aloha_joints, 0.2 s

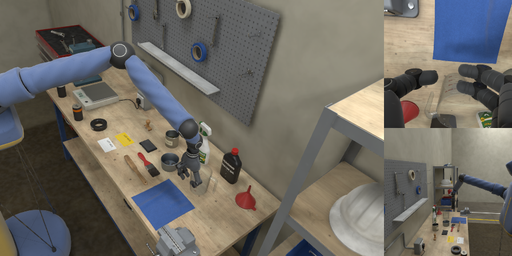R joints 110 16 125 77 53 28 84, 740 -783 179, -1 0 -100, -1 100 0, 30, tips 0 -28 159, 15 25 160, -15 25 160. Torso joints 874. Camera 32 -1517 1298, 54 58 -61, 78 -62 10
[1.919, 0.278, 2.185, 1.340, 0.930, 0.482, 1.461, 0.20, 0.000, -0.028, 0.159, 0.015, 0.025, 0.160, -0.015, 0.025, 0.160, 0.874]

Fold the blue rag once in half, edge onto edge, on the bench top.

[1.875, 0.299, 2.216, 1.287, 0.910, 0.461, 1.480, 0.20, 0.000, -0.027, 0.159, 0.015, 0.025, 0.160, -0.015, 0.025, 0.160, 0.874]
